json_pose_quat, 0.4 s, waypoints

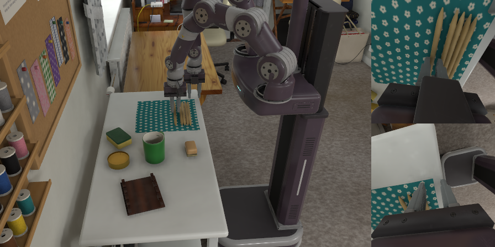R 295 -213 31, -1 0 -100, -100 3 1, 34. L 390 -91 33, 1 0 -100, -100 1 -1, 15. Base. Camera 435 1219 833, -6 -83 -56, -100 7 -1
{"right": {"position": [0.295, -0.213, 0.031], "rotation": [0.003, 0.698, -0.716, -0.005], "gripper": 0.034}, "left": {"position": [0.390, -0.091, 0.033], "rotation": [0.003, -0.704, 0.711, -0.007], "gripper": 0.015}, "base": [0.000, 0.000, 0.000]}

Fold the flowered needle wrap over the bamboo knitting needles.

{"right": {"position": [0.294, -0.212, 0.032]}, "left": {"position": [0.302, 0.019, 0.043], "rotation": [0.000, -0.704, 0.711, -0.003], "gripper": 0.034}}
